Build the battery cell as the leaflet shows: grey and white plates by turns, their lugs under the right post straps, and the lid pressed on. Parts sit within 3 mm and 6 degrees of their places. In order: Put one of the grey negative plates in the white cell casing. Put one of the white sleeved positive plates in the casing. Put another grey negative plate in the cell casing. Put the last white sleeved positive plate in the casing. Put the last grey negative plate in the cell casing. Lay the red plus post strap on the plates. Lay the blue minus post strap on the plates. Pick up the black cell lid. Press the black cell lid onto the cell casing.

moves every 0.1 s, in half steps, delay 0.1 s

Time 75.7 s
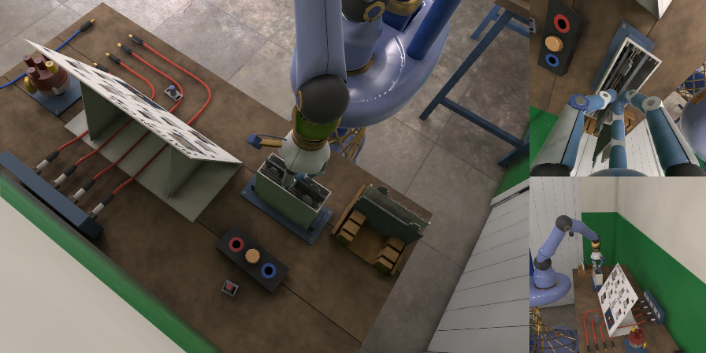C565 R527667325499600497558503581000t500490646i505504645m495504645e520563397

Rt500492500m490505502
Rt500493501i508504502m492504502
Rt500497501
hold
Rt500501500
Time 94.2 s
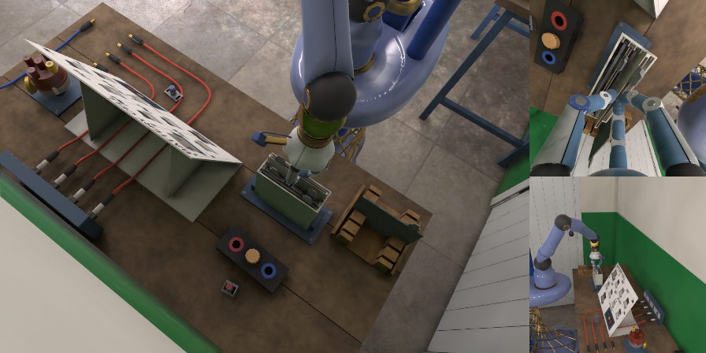C565 R528667327497600498557503582000t500490646i504505646m494505645e522562397

Rt500521487i479485482m521486483
R500498500t500511494i489492492m511493493
Rt500499500i499500500m501500500
Ri501500500m499500500
Rt500499500i501500500m499500500
Rt500499499i501500499m499500499
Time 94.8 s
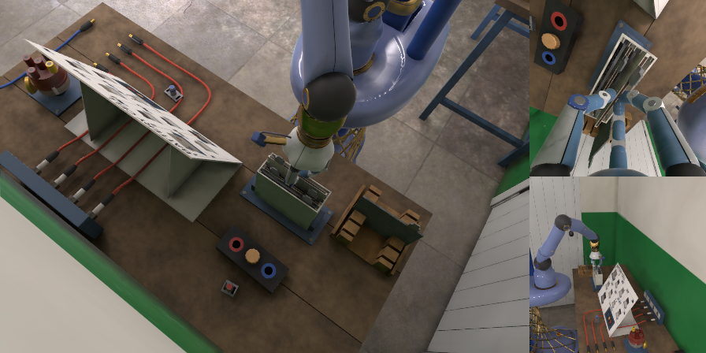C565 R528667327497600498557503582004t500488647i506507647m493507646e522562397

Rt500494500i507504500m494503500
Rt500493500i509504500m493504500
Rm493503501
Rt500497500
hold
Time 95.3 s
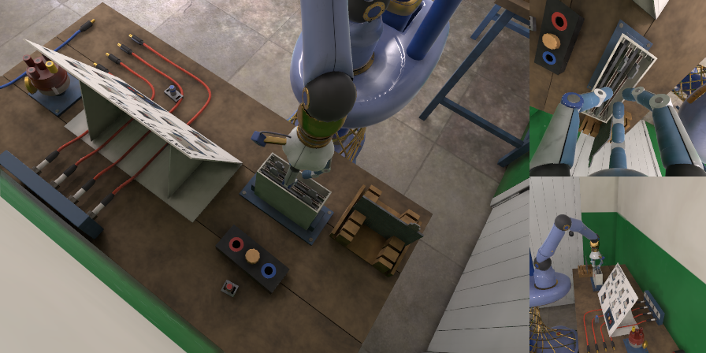C565 R528666327497600498557503582018t500482646i514509646m486509646e522562397

Ri501500500
Rm499500500
Ri501500500
hold
R500496500
R502488502
R500478502
R500472500
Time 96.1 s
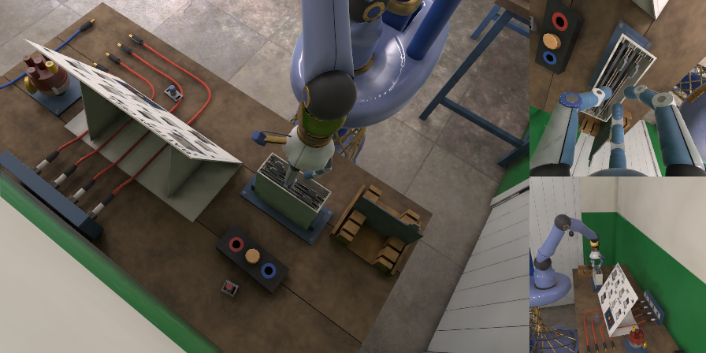C565 R528665327497600498557503582022t500481646i516510646m484509646e522562398

R498478500
R500490500
hold
hold
hold
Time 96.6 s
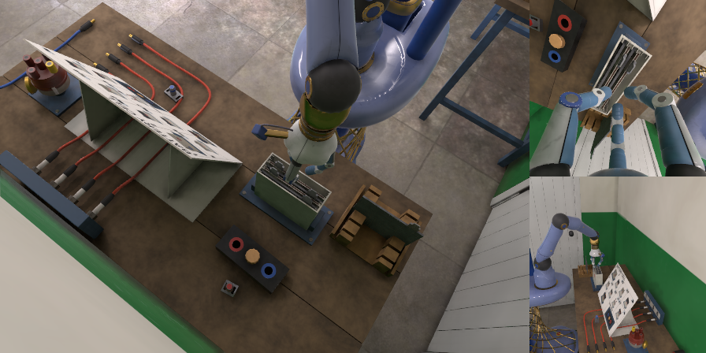C565 R528661327497600498557503582022t500481646i516510646m484509646e524560399

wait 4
R509496496502500500500
R521490492504502497500
R534490487
R548492483502502498500
R561494478
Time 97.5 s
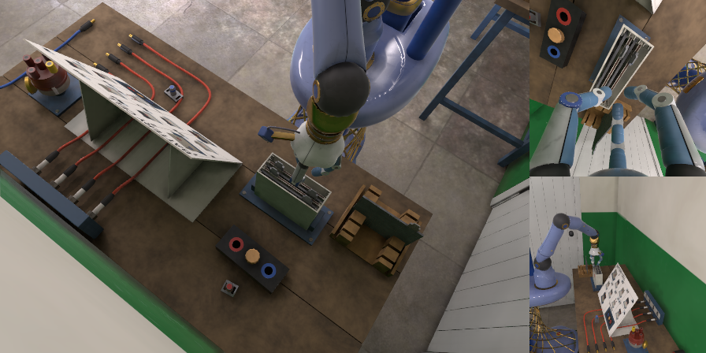C565 R532660325498600500558501582022t500481646i516510646m484509646e525560397

R573498476
R577500475
R577500475
R575502475
R572502474500500498500
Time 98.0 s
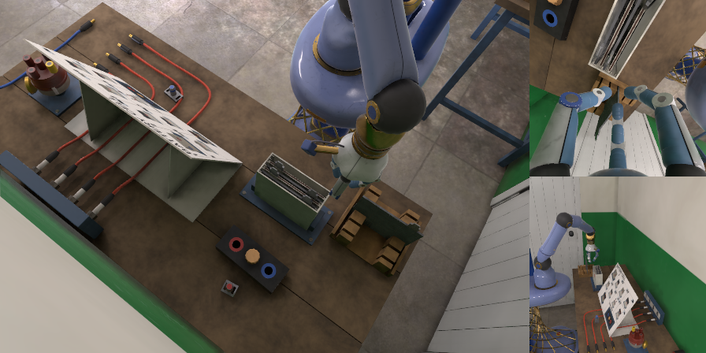C565 R551659319498600501558500581022t500481646i516510646m484509646e529561388

R572500474
R572500474
R573504476
R569512478
R556522483
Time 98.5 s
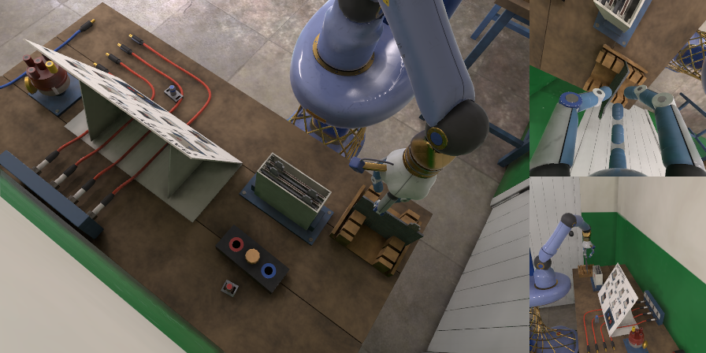C565 R570660312499600501558500581022t500481646i516510646m484509646e535565377

R539532488
R517532495
R504528499
R500516500
hold
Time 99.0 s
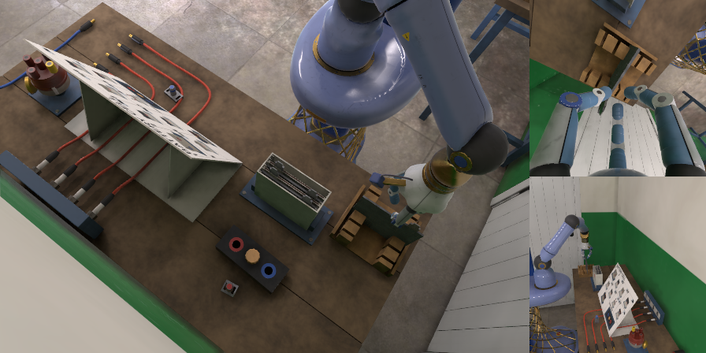C565 R579667309499600501558500581022t500481646i516510646m484509646e537569369

R500500500
hold
hold
R500502500
R498506500
R498510500
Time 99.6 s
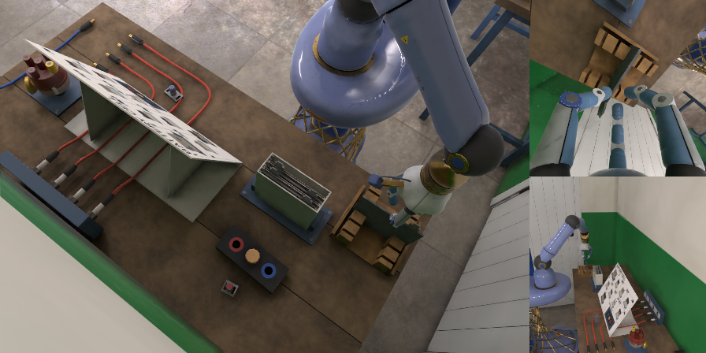C565 R579668309499600500558500581022t500481646i516510646m484509646e537569369

R500510500
R500510500
R500510500
R500508502
R500508502
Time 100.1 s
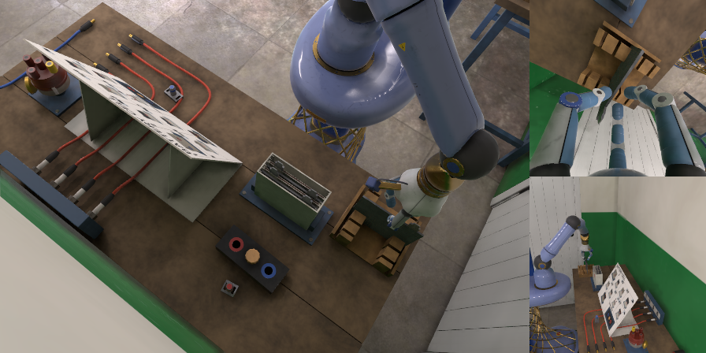C565 R579671309499600501558500581022t500481646i516510646m484509646e537570367

R500510500
R500510500
R500510500
R498510500
hold
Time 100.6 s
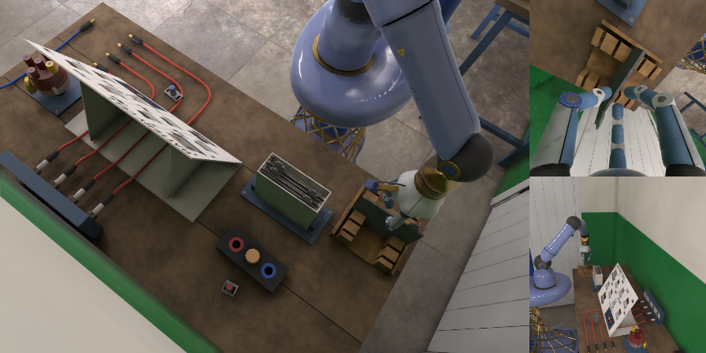C565 R579674309499600501558500581022t500481646i516510646m484509646e537571366

hold
R500500500
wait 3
Rt500505500i497498500m504498500
hold
Ri497498500m504498500
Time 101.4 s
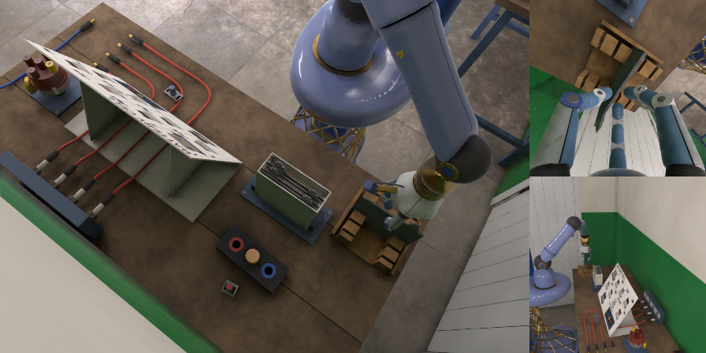C565 R579675309499600501558500581019t500483646i515509646m485509646e537571366

Rt500505500i496497500m504498500
Rm504498500
Rt500505500i496498500m504497500
Rt500500499i496498500m504497500
Rt500499500i496497500m500499500
